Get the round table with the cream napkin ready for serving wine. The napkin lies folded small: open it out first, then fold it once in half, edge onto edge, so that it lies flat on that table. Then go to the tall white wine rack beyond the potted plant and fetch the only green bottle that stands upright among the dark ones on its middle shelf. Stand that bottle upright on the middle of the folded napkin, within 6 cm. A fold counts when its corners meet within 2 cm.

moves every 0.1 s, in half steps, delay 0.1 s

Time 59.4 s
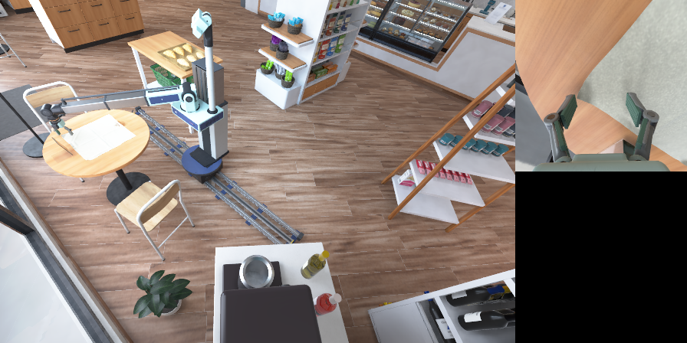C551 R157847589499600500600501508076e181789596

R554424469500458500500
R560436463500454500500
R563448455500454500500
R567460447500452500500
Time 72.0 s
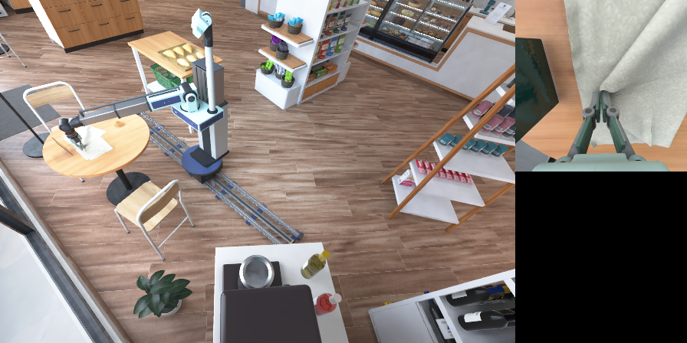C551 R200851557500600500563500578005e222792568

R490496488
R490490488
R494468492
R498442500500502500516
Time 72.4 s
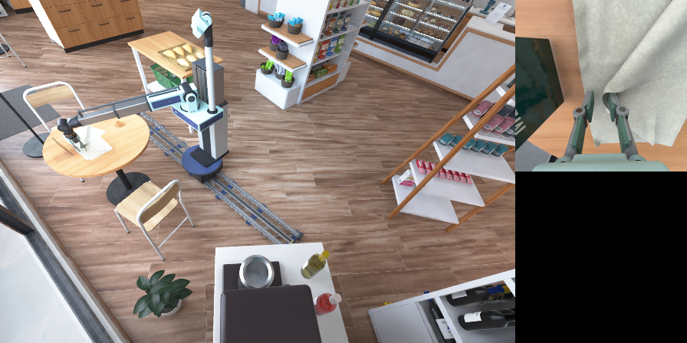C551 R199850555500600500563500578024e221791566

R508424526500506500500
R515422558500512500500
R525440590500518500500
R533458612500524500500
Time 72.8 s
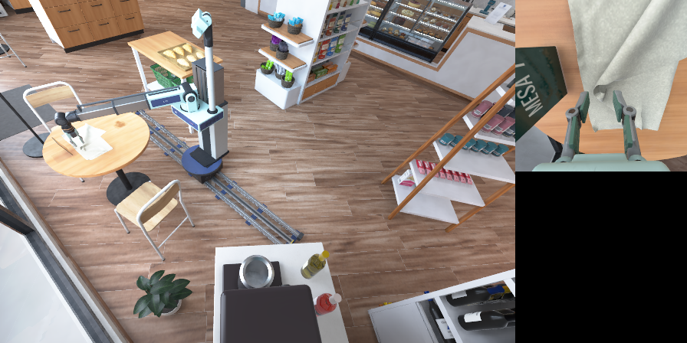C551 R200838561500600500566500575040e222782570

R537474624500526500500
R538478630500528500500
R538478630500528500500
R539478628500526500500
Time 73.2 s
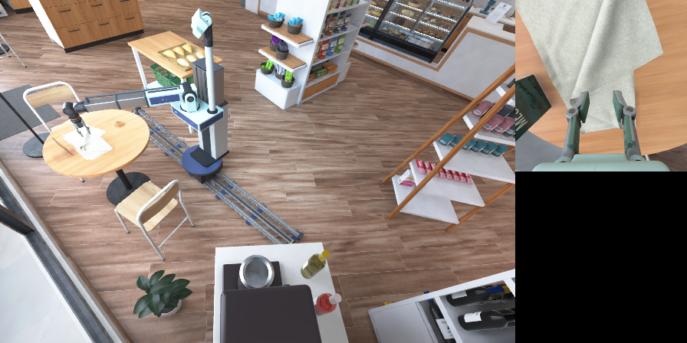C551 R207832584500600500578500562040e231775593

R537478626500526500500
R535480622500526500500
R533482610502524500500
R527484594502520500500
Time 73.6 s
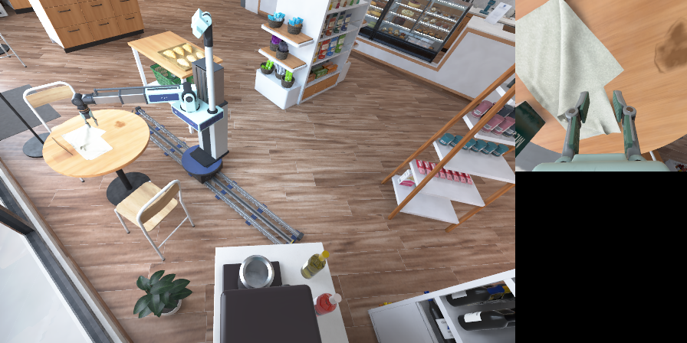C551 R212829603500600499586501551040e236773608

R517490562
hold
hold
hold
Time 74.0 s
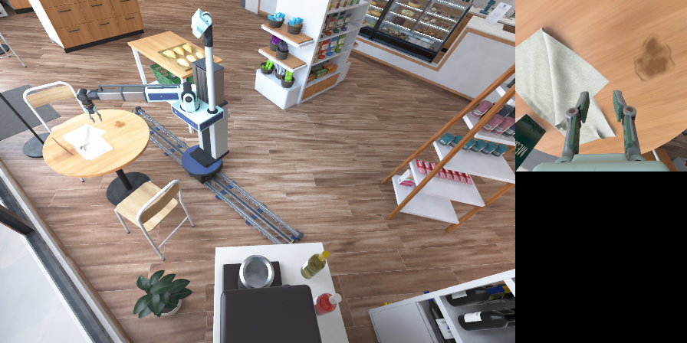C551 R215828613499600500589501545040e240771619

R506530494500502498500
R512562488
R516586484500502500500
R516592482500502500500
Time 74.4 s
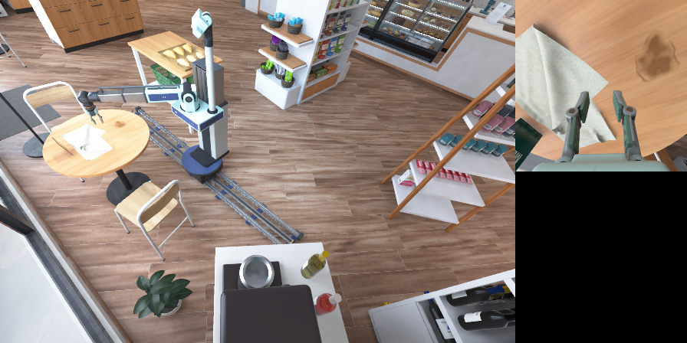C551 R217836612500600500590500544040e241778618

R514586486
R510576492500502500500
R504560496
R502544500
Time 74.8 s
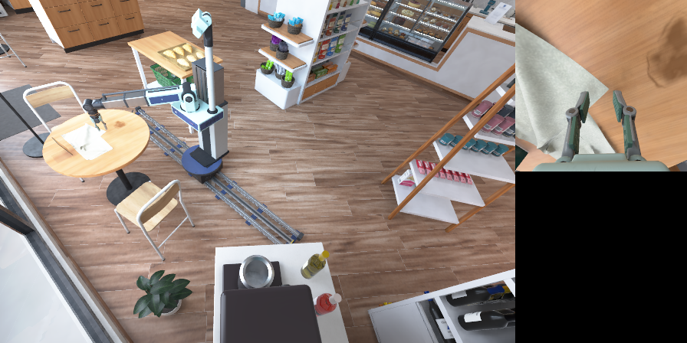C551 R219849610500600500590500543040e243790616

R500528500
hold
hold
hold
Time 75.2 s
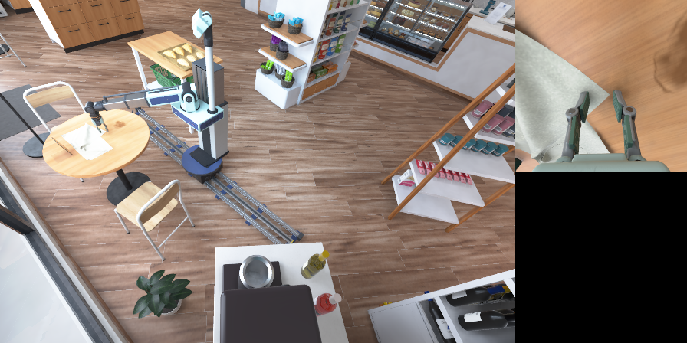C551 R219852610500600500590500543040e243793616

R496502498500500500491
R492500496500500500482
R488500494
R488500496
hold
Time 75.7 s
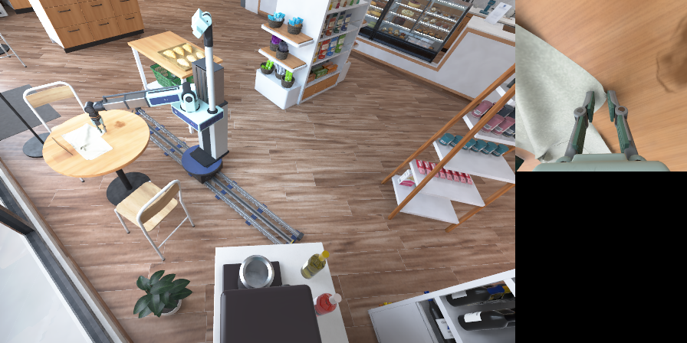C551 R218852609499600500590501543022e242792616

R494502498
hold
hold
hold
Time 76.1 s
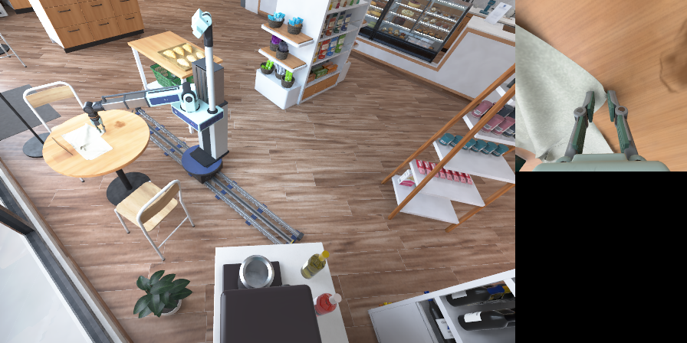C551 R217852609500600500590500543022e241792615

R496502498500500500490
R492502496500500500490
R488502494500500500490
R488502494500500498493
R492502496500500498494
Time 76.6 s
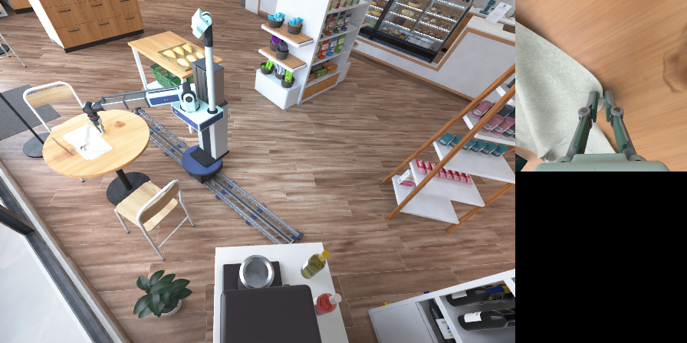C551 R216852608500600500590500543012e240792615

hold
R500502500500500500495
hold
hold
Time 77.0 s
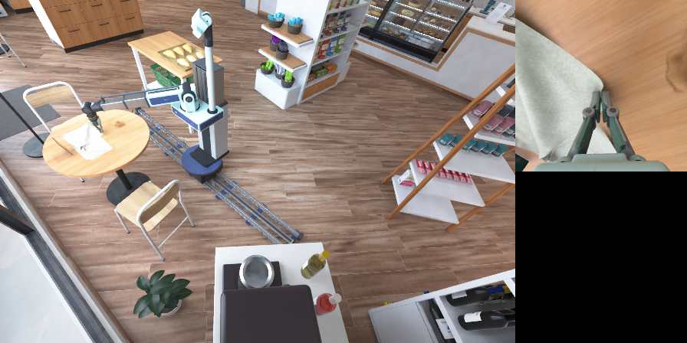C551 R215852608500600500590500543002e239793614

hold
R496486498
R490460496
R480432494500502500500
R468416490500504500500
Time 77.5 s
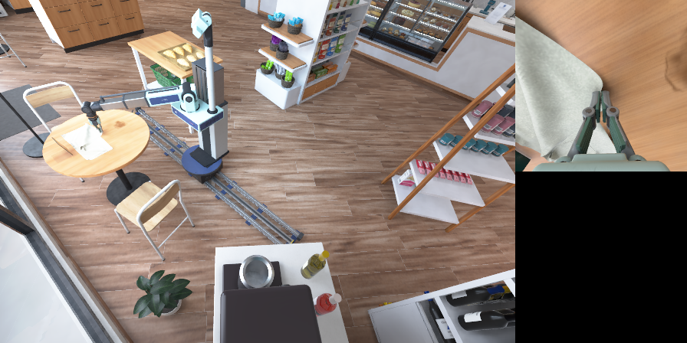C551 R214850608500600500590500543001e238791614

R468426490500506500500
R478454494
hold
hold
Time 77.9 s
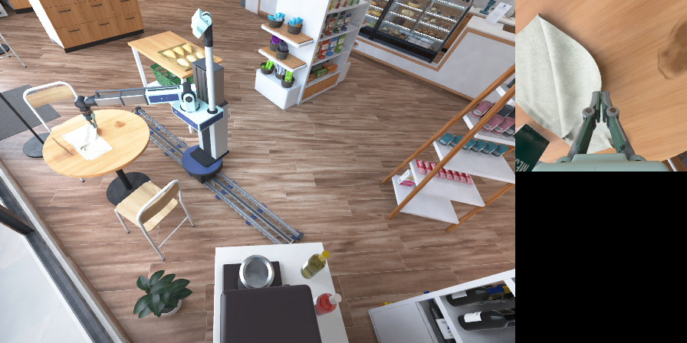C551 R210838606500600500591500541001e234780613

hold
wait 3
R470474490500506500500
R438448479500510500500
R404434469500516500500
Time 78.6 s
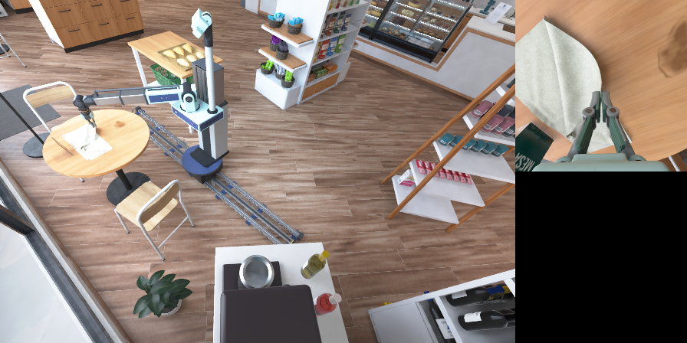C551 R207835605500600500592500539001e233779612

R388442465500518500500
R376462463500522500500
R370482460500522500500
R370508458500522500500
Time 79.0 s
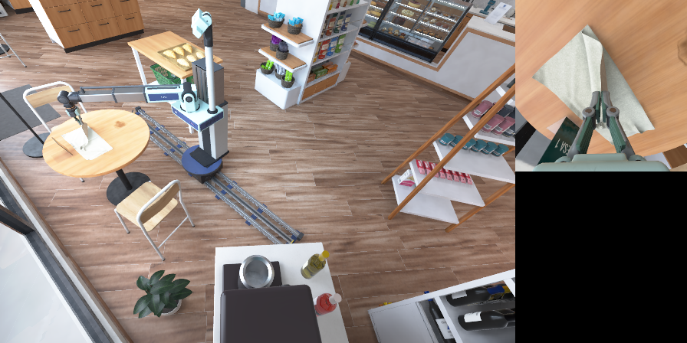C551 R185826599500600500596500527001e209770605

R372530461500522500500
R382556463500520500500
R396574467500518502500
R418588473500514502500
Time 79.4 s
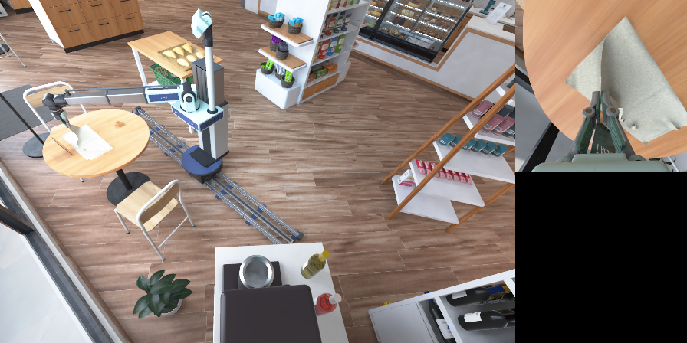C551 R167832593501600500599499516001e193773600

R440592481500512502500
R462584490
R480570494
R492544496
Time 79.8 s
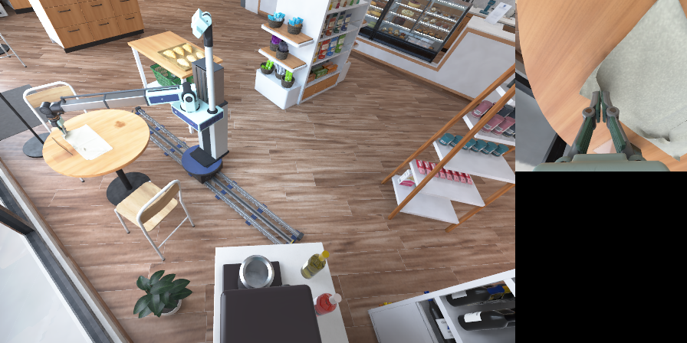C551 R157847590500600500599500510001e181787596

R498522498
hold
hold
hold
R494502500500500500512
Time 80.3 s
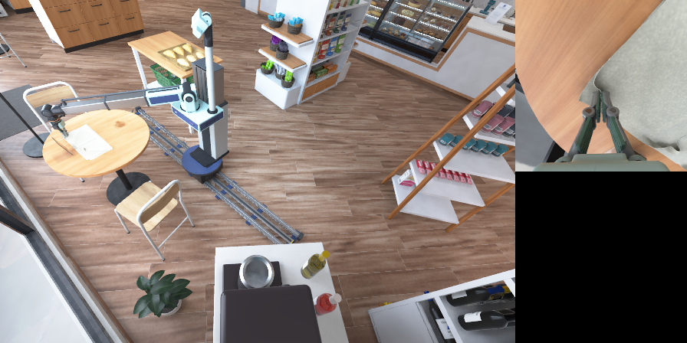C551 R156851590500600500599500510001e180792596

R490504500500500500524
R486506500
R482504498
R470502496
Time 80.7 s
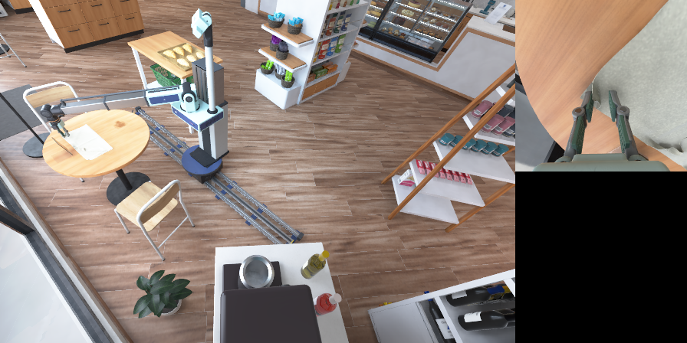C551 R154851590500600500599500510026e179793596

R456500495
R444500495
R442496495
R454474495
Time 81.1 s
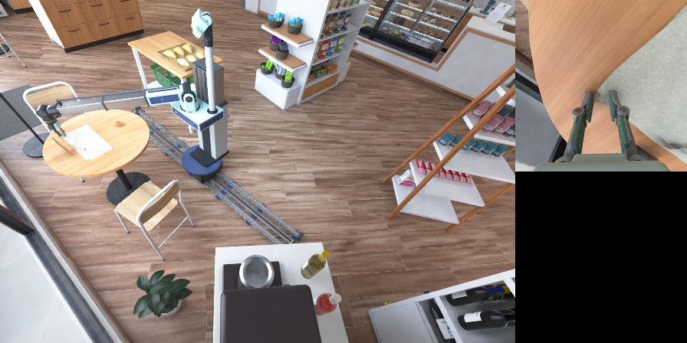C551 R146851589500600500599500510026e170793595

R472450496500498500514
R508438500500484500500
R542442502500470500500
R566450503500458500500
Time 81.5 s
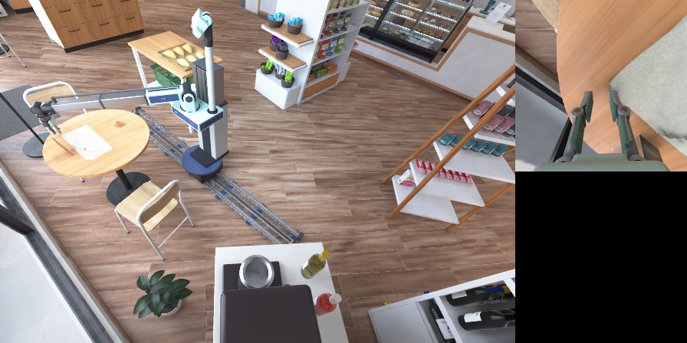C551 R144844588500600500599500515035e167787594

R574452503500454500500
R576458501500452500500
R576464499500452500500
R578470493500452500500
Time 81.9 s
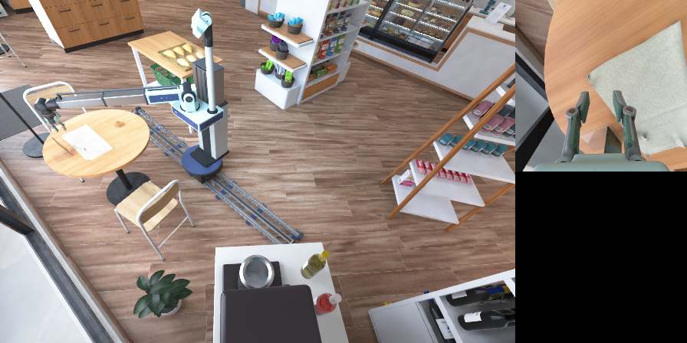C551 R156836589500600500591500541040e179779595

R580474489500454500500
R582482485500454500500
R584488483500454498500
R584492481500452498500
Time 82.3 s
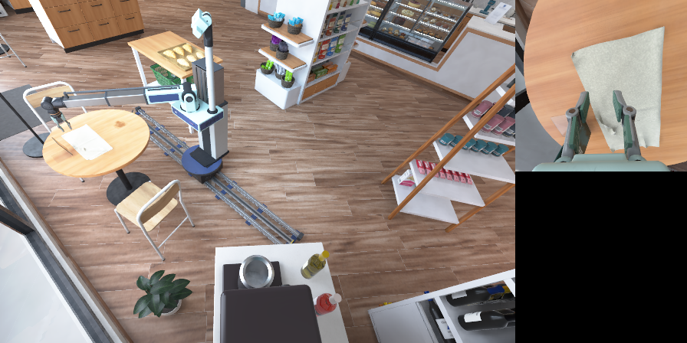C551 R172832586500600500574500567040e196775594

R584492479500452498500
R584492479500452500500
R584492479500454500500
R584494479500454500500
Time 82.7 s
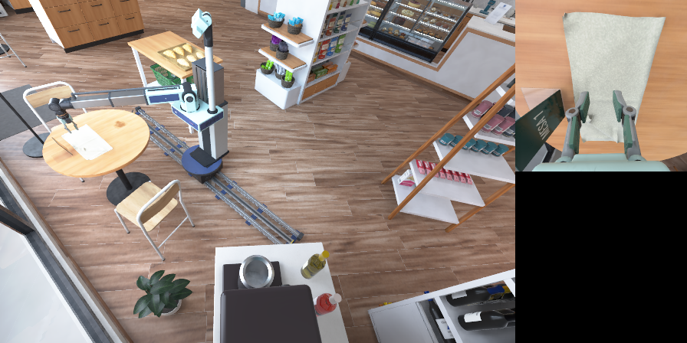C551 R184830583500600500555500583040e206774592

R584494477500454500500
R584494479500452500500
R584492479500452500500
R584492479500452500500
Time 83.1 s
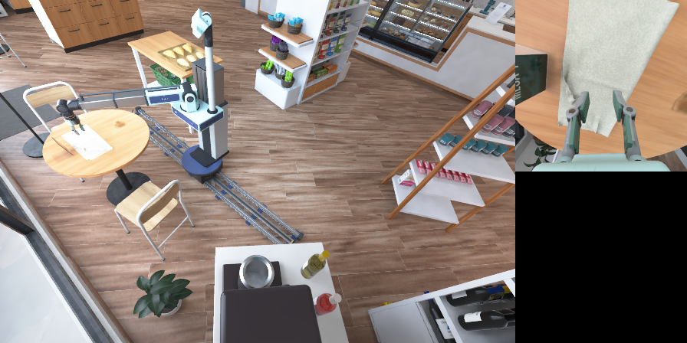C551 R199829580500600500530500595040e221773589

R584492479500454500500
R584492479500454498500
R580492479500456498500
R556496487500468498500
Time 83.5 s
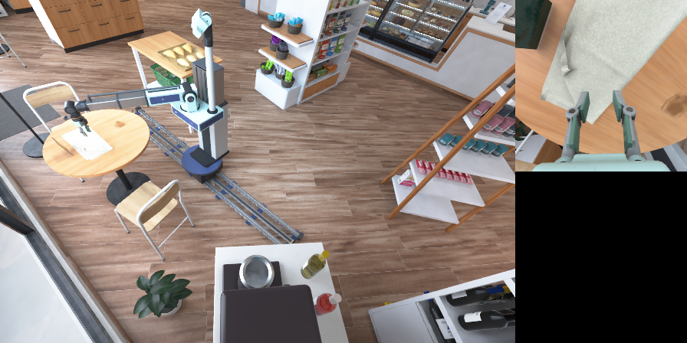C551 R215828575500600500499500600040e238771585

R530498492
hold
hold
hold
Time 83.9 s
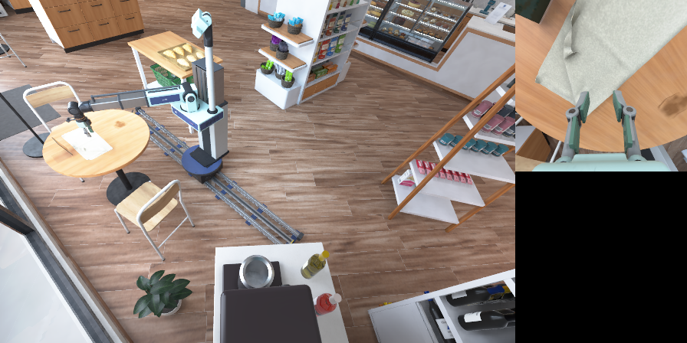C551 R219827574500600500492500600040e241771585

R496530498500496500500
R490562494500492500500
R486586492502490500500
R486592490502490500500
R490584492
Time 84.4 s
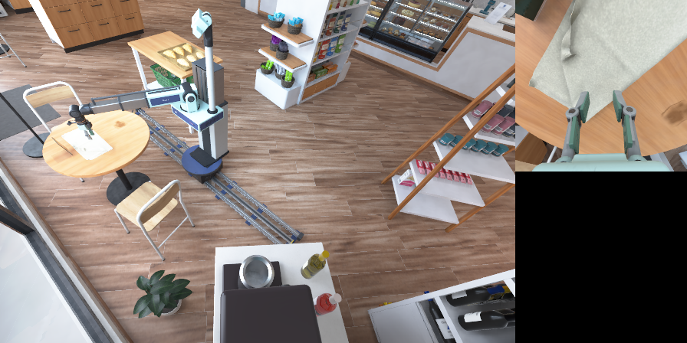C551 R217836574500600500488500599040e240778584

R494574496500496502500
R498558498
R500544500
R500528500
